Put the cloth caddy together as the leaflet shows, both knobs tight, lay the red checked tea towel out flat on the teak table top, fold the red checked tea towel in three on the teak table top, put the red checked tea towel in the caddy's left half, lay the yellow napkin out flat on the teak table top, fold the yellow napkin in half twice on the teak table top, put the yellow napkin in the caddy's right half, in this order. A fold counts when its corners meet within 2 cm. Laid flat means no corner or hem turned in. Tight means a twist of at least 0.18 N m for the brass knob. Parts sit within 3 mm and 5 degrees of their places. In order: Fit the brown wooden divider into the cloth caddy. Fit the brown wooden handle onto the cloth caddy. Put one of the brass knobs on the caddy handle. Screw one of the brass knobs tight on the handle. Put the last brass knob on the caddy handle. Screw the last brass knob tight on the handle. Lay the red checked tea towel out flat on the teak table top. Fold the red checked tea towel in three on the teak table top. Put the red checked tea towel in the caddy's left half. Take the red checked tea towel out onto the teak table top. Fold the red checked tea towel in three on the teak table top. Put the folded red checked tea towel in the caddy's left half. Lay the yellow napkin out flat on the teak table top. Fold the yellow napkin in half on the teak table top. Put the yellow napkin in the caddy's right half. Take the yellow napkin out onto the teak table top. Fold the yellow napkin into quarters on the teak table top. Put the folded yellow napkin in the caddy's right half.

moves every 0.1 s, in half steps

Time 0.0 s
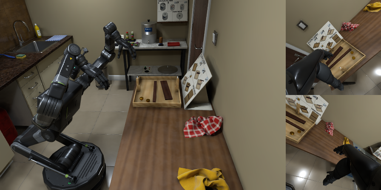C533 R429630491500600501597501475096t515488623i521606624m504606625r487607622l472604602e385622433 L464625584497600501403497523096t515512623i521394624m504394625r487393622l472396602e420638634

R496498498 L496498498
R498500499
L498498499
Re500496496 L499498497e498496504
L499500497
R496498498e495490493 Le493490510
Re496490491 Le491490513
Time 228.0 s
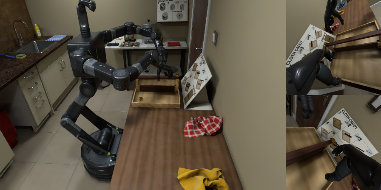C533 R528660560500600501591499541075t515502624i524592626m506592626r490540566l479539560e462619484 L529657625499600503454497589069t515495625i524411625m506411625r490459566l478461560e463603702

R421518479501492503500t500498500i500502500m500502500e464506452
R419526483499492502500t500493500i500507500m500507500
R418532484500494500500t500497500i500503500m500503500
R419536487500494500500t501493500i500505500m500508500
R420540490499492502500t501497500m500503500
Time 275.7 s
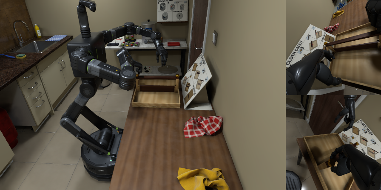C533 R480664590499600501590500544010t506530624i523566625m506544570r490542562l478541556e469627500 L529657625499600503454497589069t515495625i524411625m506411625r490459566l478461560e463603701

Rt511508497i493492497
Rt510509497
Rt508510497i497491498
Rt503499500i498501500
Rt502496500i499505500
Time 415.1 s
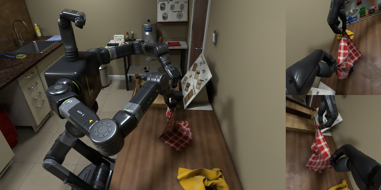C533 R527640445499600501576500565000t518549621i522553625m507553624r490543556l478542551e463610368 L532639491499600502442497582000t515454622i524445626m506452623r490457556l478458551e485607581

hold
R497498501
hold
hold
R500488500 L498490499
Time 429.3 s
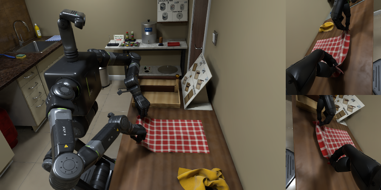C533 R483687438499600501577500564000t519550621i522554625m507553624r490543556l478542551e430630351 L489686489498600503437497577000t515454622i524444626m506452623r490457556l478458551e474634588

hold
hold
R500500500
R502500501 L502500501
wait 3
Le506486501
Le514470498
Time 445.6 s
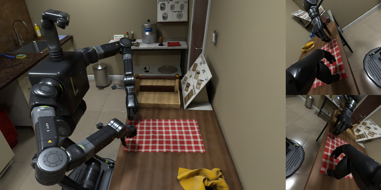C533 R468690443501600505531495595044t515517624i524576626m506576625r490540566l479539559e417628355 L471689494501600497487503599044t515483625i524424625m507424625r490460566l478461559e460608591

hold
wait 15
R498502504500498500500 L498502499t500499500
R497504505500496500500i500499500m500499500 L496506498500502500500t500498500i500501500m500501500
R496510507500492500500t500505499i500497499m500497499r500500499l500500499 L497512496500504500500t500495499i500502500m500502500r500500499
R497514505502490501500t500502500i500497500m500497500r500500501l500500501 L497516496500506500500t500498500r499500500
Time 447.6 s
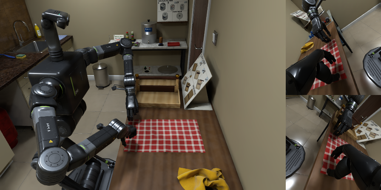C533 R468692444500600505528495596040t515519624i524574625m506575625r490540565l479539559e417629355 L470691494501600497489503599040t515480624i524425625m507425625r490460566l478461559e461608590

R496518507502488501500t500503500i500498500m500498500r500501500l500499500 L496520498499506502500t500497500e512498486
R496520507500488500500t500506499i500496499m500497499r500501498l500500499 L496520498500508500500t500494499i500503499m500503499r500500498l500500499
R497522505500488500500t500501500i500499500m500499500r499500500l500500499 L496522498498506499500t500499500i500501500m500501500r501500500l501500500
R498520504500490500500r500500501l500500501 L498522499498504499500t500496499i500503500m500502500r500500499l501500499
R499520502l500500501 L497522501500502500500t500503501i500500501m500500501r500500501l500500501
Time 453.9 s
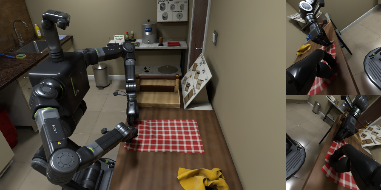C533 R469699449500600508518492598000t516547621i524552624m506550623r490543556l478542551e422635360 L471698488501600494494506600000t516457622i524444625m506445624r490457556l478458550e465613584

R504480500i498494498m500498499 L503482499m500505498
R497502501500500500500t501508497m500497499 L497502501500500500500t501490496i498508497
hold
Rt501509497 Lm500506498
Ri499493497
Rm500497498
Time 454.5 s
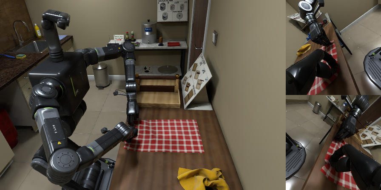C533 R469699449500600508518492598000t516547622i524552625m506549623r490543556l478542551e422635360 L471698488501600495494505600000t516458623i523444625m507446624r490457556l478458550e465613584

Rt501510496 Lt500489496
Rt501509496
R499496502t501504499i499496499m500499500r500499502l501499502
R499492502t500494501i500503500m500505501r500499503l501497504
R499488502498498499500t499488502i500506500m500509502r500499506l500499505 Li499508497
R499486502496496500500t499490502i500504500m500507502r500499505l500499504
R497486501496496500500t499489501i500507500m500508501
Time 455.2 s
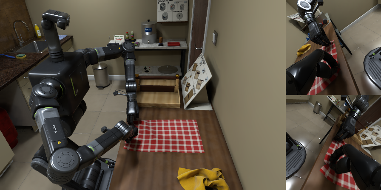C533 R469697449500600507517494598004t515538624i524557625m506557625r490541562l478540556e423634360 L471698488501600495494505600000t516458623i524445625m507446624r490457556l478458550e465613584

R495488502496496500500t500495501i500504501m500504501r500500502l500500502
R491494500t500491500i500509500m500508500r500500502l500500502 Lt500488495
R487496500t500497500i500503500m500503500r500500502
R485498499t500493500i500507500m500507500r500500502
R487498500t500490500i500510500m500510500r500499502l501499501
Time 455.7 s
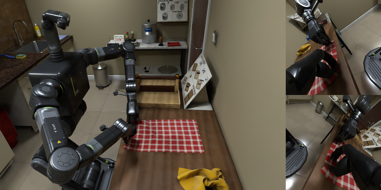C533 R467696449500600505515495599021t515529624i524565625m506565625r490541565l478540558e423633359 L471698488501600495494505600000t516458623i524445625m507446624r490457556l478458550e465613584

R493504501
R497508501i500506500
R499512502m500502500
R499512502
R497512501
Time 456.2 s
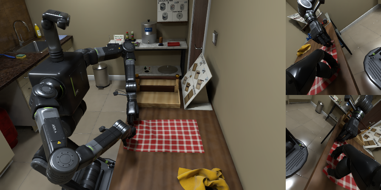C533 R466698449500600505515495599040t515520624i524574625m506574625r490540566l479539559e422634360 L471698488501600495494505600000t516458623i524445625m507446624r490457556l478458550e465613584

R498510499
R498508499
R500504500
hold
hold
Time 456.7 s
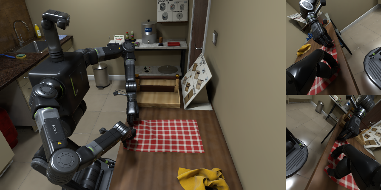C533 R466700449500600505515495599040t515520624i524574625m506574625r490540566l479539559e422635360 L471698488501600495494505600000t516458623i524445625m507446624r490457556l478458550e465613584

hold
hold
hold
R497498501
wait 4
R502498501
R504498500
R505498498
R505500498
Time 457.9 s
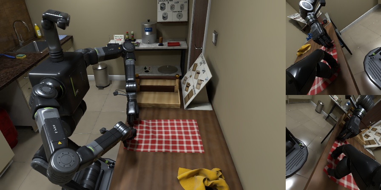C533 R467700449500600505515495599040t515520624i524574625m506574625r490540566l479539559e423635360 L471698488501600495494505600000t516458623i524445625m507446624r490457556l478458550e465613584

R505500498
R504498500
R503498499
hold
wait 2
R499500502
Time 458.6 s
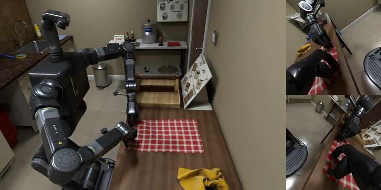C533 R468700449500600505515495599040t515520624i524574625m506574625r490540566l479539559e423635360 L471698488501600495494505600000t516458623i524445625m507446624r490457556l478458550e465613584

R499504502
R499506502
R498506499497500501500
R498508499
hold
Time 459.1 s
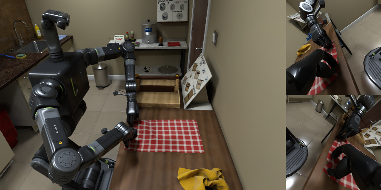C533 R468701449500600503515497599039t515520624i524574625m506574625r490540566l479539559e423636361 L471698488501600495494505600000t516458623i524445625m507446624r490457556l478458550e465613584

R497506501
R497504501
hold
Rt501499501
R497506501t501502500i500499500m500499500
R499506502503498499500t501507499i500497500m500496499r500500498l500500499
R498506504t501513498i499494499m500493498r500500497l500500498
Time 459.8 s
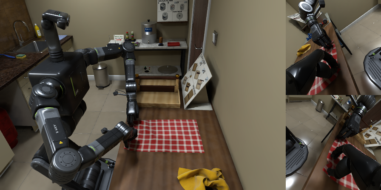C533 R468701449500600503515497599038t515520624i524573625m506573625r490540566l479539559e424636361 L471698488501600495494505600000t516458623i524445625m507446624r490457556l478458550e465613584

R497504505504500500500t501517497i499492499m500492498l500500497
R499504506t501515497i499493499m500493498r500500497l501500497
R500498500500500500500t500495502i501501501m500501502r500500502l500500502
Rt499494502i501501501m500502502
Rt500500501i500498500m500498501r500501501l500501501
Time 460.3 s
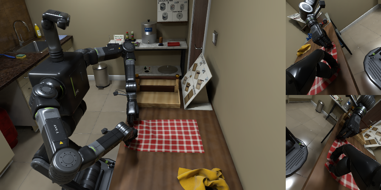C533 R469701449500600504515496599022t516531623i524568625m506567625r490540565l479539558e424636361 L471698488501600495494505600000t516458623i524445625m507446624r490457556l478458550e465613584

R497500501t501512496i499492498m500493497r500500497l500500498
Rt501514496i499492498m500492497r500500497l501500497
Ri499494499r500500497l501500497
Rt500500501i500499500m500499501r500500497
Rt500496502m500501501l500500498
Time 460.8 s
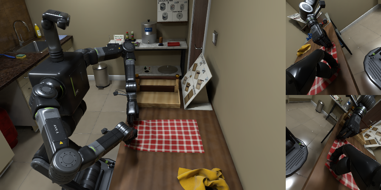C533 R468701449500600504515496599005t516541621i523561624m506560623r490540561l480539555e424636361 L471698488501600495494505600000t516458623i524445625m507446624r490457556l478458550e465613584

Rt500495502i501501500m500501501r500500497l500500498
Rt500496502i500501501m500501501r500501498
R499502502t499495501i500501501m500502501r500500502l500500501
R498506504t499495502i500502501m500502501r500500507l500500506
R500508504503500499500t500500501i500501500m500499500
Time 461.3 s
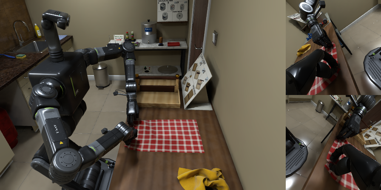C533 R468701450500600504515496599011t516536623i523562625m506562625r491540562l479539555e424636361 L471698488501600495494505600000t516458623i524445625m507446624r490457556l478458550e465613584

Rt500506499i500498499m500496499r499501501l500500502
R499508502t501512496i499494498m500494498r500500497l500500498
R498506504t501513495i499493498m499494497r500500497
R500504504502500501500m499495498r500500497l501501497
R498502504r500500497
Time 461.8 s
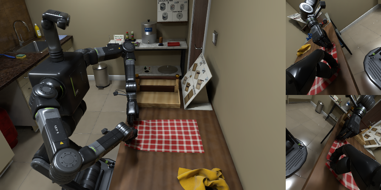C533 R469702451500600506515495599001t516543621i523560624m506558623r490540562l479539556e424637361 L471698488501600495494505600000t516458623i524445625m507446624r490457556l478458550e465613584

R498504504t501507498l501501498
R498504504501500498500r500501497l500500498
R498506504l500500498
Rt501507498i500495499m500496499r500501498l500500498
R499506502502500501500r500501498l500501498
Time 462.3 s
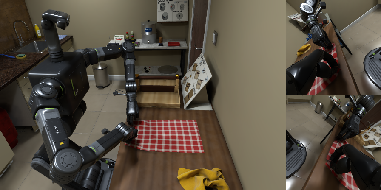C533 R469702451501600507515493599000t515544621i523559624m506557623r490541558l479540552e424637362 L471698488501600495494505600000t516458623i524445625m507446624r490457556l478458550e465613584

hold
Rt501508497i499495499m500495498r499501499
Rt501509497r499501499l500501499
Ri499494498
R498506499r500501499
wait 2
R498504499 L500498500
R500500500 L500496500
R502496501 L502494501
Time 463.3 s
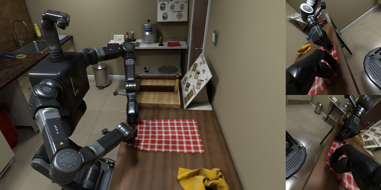C533 R469702451500600507515493599000t516544622i523559624m506557624r490543555l478542550e424637362 L471698488501600495494505600000t516458623i524445625m507446624r490457556l478458550e465612584

R502490501498502499500 L502492501
R504484500m500495498 L502492501
R504482500 L502490501
R504482500500502500500 L502490501502500501500
R504482500 L502490501
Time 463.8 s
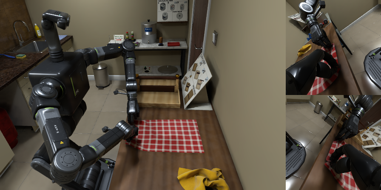C533 R470699451501600507516493598000t516544622i523559624m506556624r490543555l478542550e424636361 L472696488501600495494505600000t516458623i524445625m507446624r490457556l478458550e465611584

R504482500499502502500t501509496 L500490500
R503484499 L502490501
R502486501
L502496501
R500494500 L500496500
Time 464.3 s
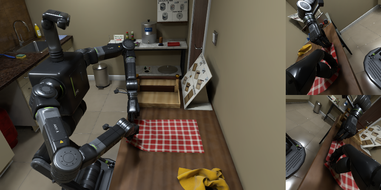C533 R471696451500600506517494598000t516544622i523559624m506556624r490543555l478542550e425635361 L472694488500600496494505600000t516458623i524445625m507446624r490457556l478458550e466609583

hold
L497498501
hold
hold
R504492502 L504492500
R509484500 L509486500e499494502
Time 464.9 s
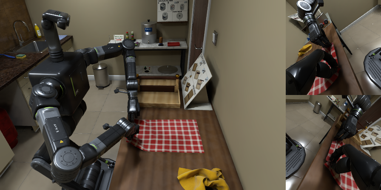C533 R472694451500600506517494598000t516544622i523559624m506556624r490543555l478542550e425635361 L473693488500600495494505600000t516458623i524445625m507446624r490457556l478458550e466608583

R516476499501502503500 L516476499501500503500e497496505
R522470498500502504500 L521470499502502505500
R526464498502500505500 L528466499499502506500
R530464498502500505500 L531466496499502506500
R532466499502500505500 L535468498501500507500
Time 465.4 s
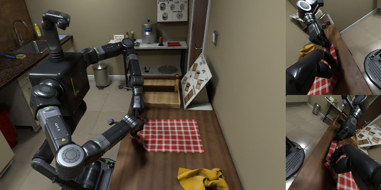C533 R478687451496600507518494598000t516544622i523559624m506556624r490543555l478542550e429633362 L479686488496600496495504600000t516458623i524445625m507446624r490457556l478458550e465607584

R534468500501500507500 L537470499
R537470499501500507500 L539472498500500504500
R538472500501500507500 L540474496499500506500
R541472499502500505500e528486519 L540474496500500509500
R542474497502500505500 L542474497500502509500
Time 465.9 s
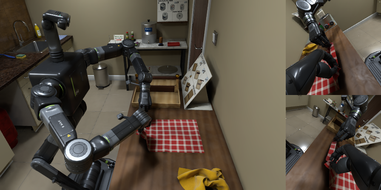C533 R488680450490599508518494598000t516544622i523559624m506556624r490543555l478542550e435631367 L490680487490599496495504600000t516458623i524445625m507446624r490457556l478458550e466609583

R543478495501500507500 L544476498499502506500
R544482498501498507500 L543480500499500506500
R547486497501498507500 L544486498499500506500
R547490497502500505500 L544490498501500507500
R545496496501500507500 L545496496501500507500e517506468
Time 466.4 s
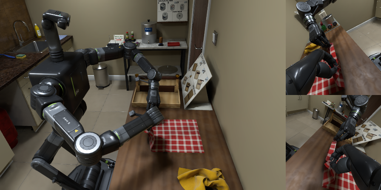C533 R499677450484598510518493598000t516544622i523559624m506556624r490543555l478542550e443630373 L501676487483598496496504600000t516458623i524445625m507446624r490457556l478458550e469611578

R545500496501500507500 L547500497501500507500
R547504495501500507500 L547504497501500507500
R547508495501500507500 L548508498500500509500
R545510496503500508500 L547510497500500509500
R542512497503500508500 L543512495500500509500
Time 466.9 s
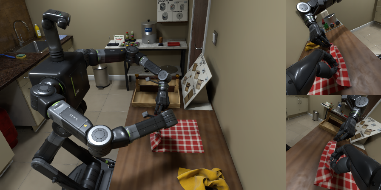C533 R511679449476596511518493598000t516544622i523559624m506556624r490543555l478542550e450630384 L513678486476597496496504600000t516458623i524445625m507446624r490457556l478458550e473615569

R540516496501500507500 L539516495499500506500
R538522497499498506500 L536520496500500504500
R532524499500500504500 L532524499500500504500
R528526499500500504500 L528524499500502504500
R520522497 L521522499
